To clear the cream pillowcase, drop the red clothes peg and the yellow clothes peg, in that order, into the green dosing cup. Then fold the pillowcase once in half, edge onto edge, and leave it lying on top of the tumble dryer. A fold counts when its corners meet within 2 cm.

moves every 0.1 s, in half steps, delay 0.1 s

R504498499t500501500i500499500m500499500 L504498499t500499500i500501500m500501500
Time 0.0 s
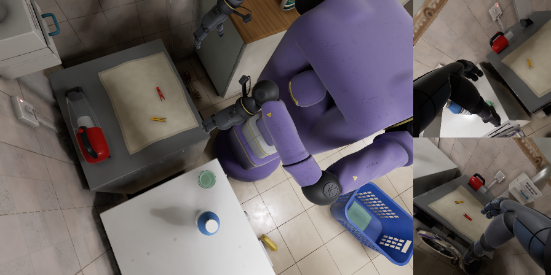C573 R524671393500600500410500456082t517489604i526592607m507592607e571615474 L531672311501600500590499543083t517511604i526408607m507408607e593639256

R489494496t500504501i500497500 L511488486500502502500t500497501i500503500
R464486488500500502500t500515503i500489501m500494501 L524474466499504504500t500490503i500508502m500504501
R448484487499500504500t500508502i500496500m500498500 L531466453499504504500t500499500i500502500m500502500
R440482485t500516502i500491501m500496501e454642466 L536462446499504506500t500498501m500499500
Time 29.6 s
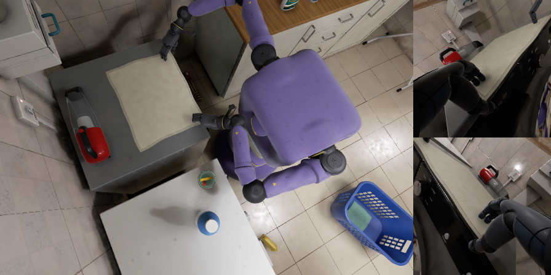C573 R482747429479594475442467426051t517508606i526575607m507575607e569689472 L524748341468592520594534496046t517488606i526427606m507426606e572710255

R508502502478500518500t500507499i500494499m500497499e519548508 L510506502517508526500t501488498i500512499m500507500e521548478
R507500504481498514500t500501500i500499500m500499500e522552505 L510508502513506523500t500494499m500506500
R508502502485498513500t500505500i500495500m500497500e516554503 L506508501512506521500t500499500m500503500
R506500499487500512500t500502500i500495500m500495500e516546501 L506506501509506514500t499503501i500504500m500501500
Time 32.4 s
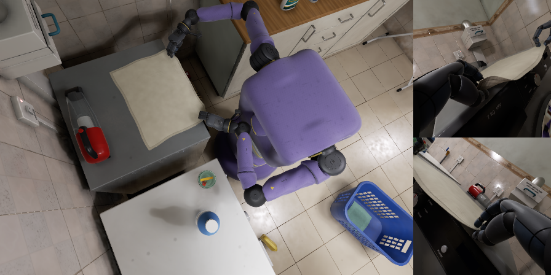C573 R486744428464582455450442436007t517526606i526549608m507549608e582713474 L526746345448577536582557496002t517465603i526447605m507447605e577722252

R495476497508504493500t500512496i500492496m500494497 L495472493508498490500t501489496i500509497m500503499
R484450490514510485500t502523492i500484492m500490496 L486440487515496477500t501488495i500510496m500504499e497462485
R471434482515512479500t504531485i500479487m500487493 L474426480519496469500t501487495i500511496m500505499e496446481
R460428477515512477500t504529485i500480487 L463424474521498468500t501487494i500511495m500505498e498444479
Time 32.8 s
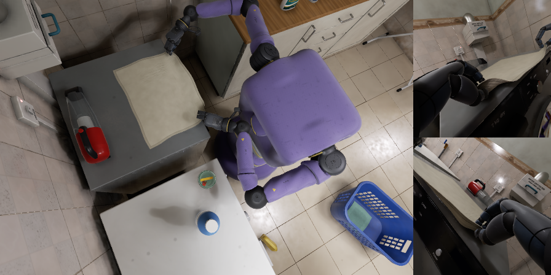C573 R483738427469587462443451435000t516533605i526545606m507545606e580707474 L524738343456580541588548502000t517462603i526448605m507448605e576718250

R445432470515512479500i500480487m500489494 L451432469521498470500t502486494i500512495m500505498e500452480
R436440466515512479500t505528485 L442440465521496470500t502485493i500513494m500506498e501456486
R430452464515512479500i500479487m500488494 L435450461521496470500t502484493
R428460464514512481500t505528485 L433460461520496472500t502483492i500514493m500507497
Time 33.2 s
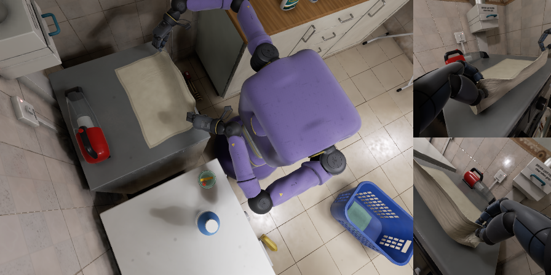C573 R471725422482595474430469435000t516533604i526545606m507545606e565699471 L512725337474581553596524510000t518462603i526448606m507448606e576707246

R451474473511510488500 L455476472512498482500t502482491i500515493
Rt505529485 L486490489t502482491m500508497
Lt502481490i500516492
L504498499500500500500t502480489i500517491m500509496
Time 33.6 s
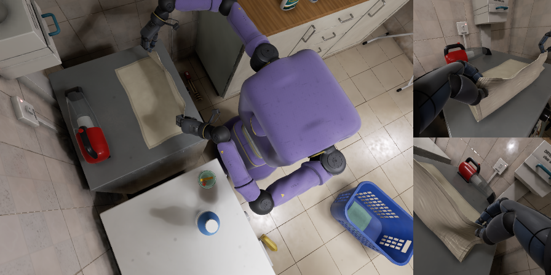C573 R462721418488597481425479438000t516533604i526545607m507545607e551698465 L504721332483579558598513512000t518461603i526448606m507448606e576703246

Rm500487493 Lt502479489i500518491
Lt503479488m500510496
Lt503478488i500519490
L504496499t503477487
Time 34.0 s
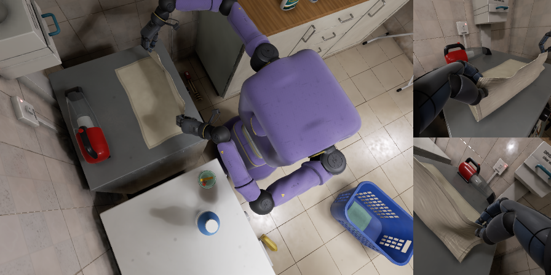C573 R462721417488597481425479437000t516533605i526545607m507545607e551698465 L504721332483579559598513512000t518461603i526449606m507449606e576703246

R502496500 Lt503476486i500520489m500511495
hold
hold
hold
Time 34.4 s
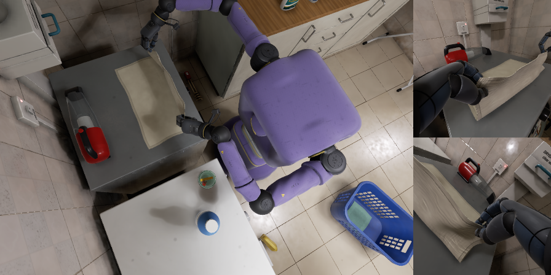C573 R462721418488597481425478437000t516533605i526545607m507545607e551698465 L504721332483579559598513512000t518461603i526449606m507449606e576703246

hold
R471498482502504498500 L481498482506498493500
R441498463507508495500 L456498466510496484500
R426504453510510492500 L443502459513496478500
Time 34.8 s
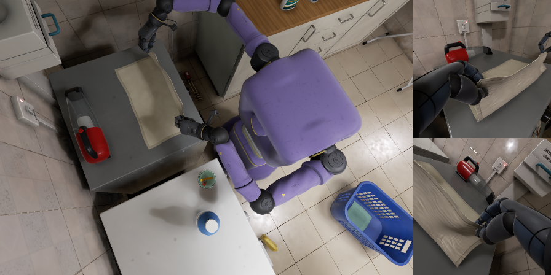C573 R458721415489598482424480439000t516533605i526545607m507545607e548698464 L501721330485578560599509513000t518461603i526449606m507449606e576703246

R427506458510510492500 L445504460515496479500e490498518
R432510463510510490500 L445512462515498479500
R436518466511510488500 L444518463514498481500
R445524470510510490500 L452526467512496482500
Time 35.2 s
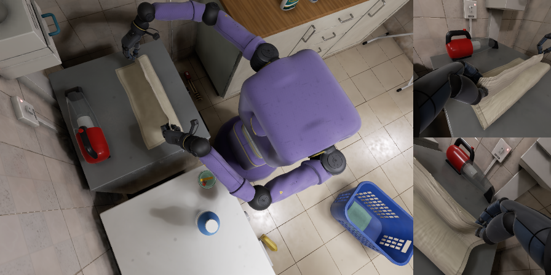C573 R442724407496599490418491444000t516533605i526545607m507545607e531698450 L489724322497573568598490515000t519460603i526449606m507449606e574703250

R454526474508508491500e449496425 L459528471510498484500
R462530477506504493500e458496430 L467532474506498489500e485504542
R463534480505502497500 L470536477506498493500e487500540
R467540481 L472540478e487500540
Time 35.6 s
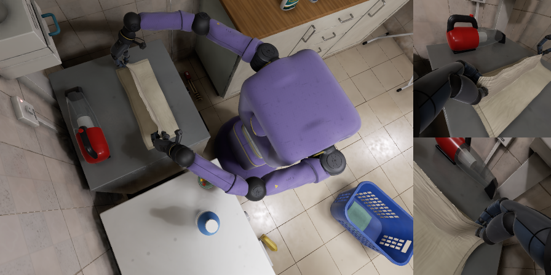C573 R431731401502600495415499447000t516533605i526545607m507545607e521697434 L479731317503568573596479515000t519460603i526449606m507448606e571706258

R475542484 L478540479e488502538
R488526491 L489524485e492502529
R498504498 Le497500516
hold
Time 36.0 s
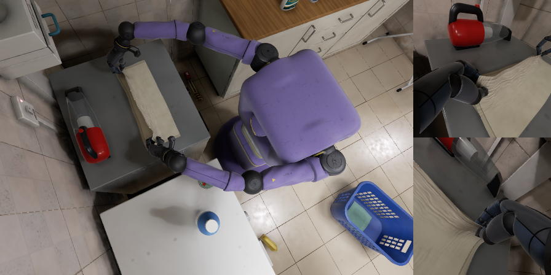C573 R425738398502600496415500448000t516533605i526545607m507545607e516700424 L475738314504567574596478515000t519460603i526449606m507448606e569706264

hold
hold
hold
hold
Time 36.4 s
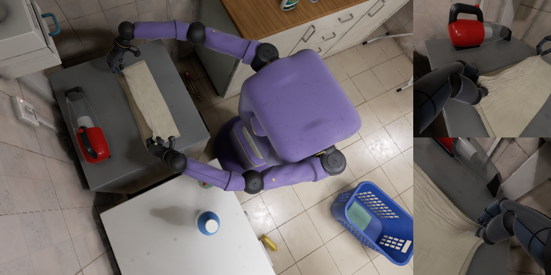C573 R425738398502600496415500448000t516533605i526545607m507545607e516699423 L475738314504567574596478515000t519460603i526449606m507448606e569706264

hold
Lt502478487
Rt504522490i500484491m500492496 Lt501485492i500516492m500509496
Rt502508497i500496496m500499498 Lt499499499i500508497m500504499
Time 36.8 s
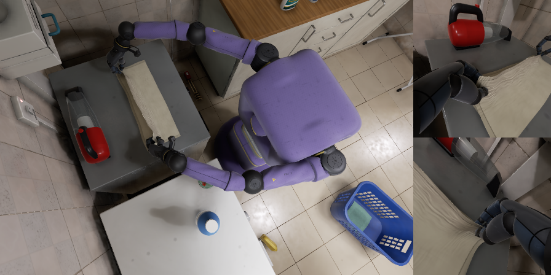C573 R425738398502600496415500448000t516533605i526545607m507545607e516699423 L475738314504567574596478515000t519460603i526449606m507448606e569706264

Rt501498501i500504500m500505500 Lt498509502i500502500m500501500
Rt501496501i500505500m500505500 Lt498510503i500501500
Ri500504500m500504500 Lt497509503i500502500m500502500
R507494497500500500500t500494501i500505500m500505500 Lt499507501i500498500m500498500
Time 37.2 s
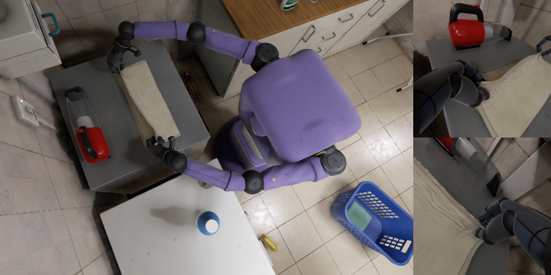C573 R425738399502600496415500448003t517531605i526550607m507550607e516699423 L475738313504568574596478515004t517468605i526449606m507449606e569706264

Rt500496500i500503500m500503500 Lt499504500
R504496499t500498500 Lt500501499
hold
Rt500498500i500502500m500502500 L504498499498500500500t500502500i500497500m500497500
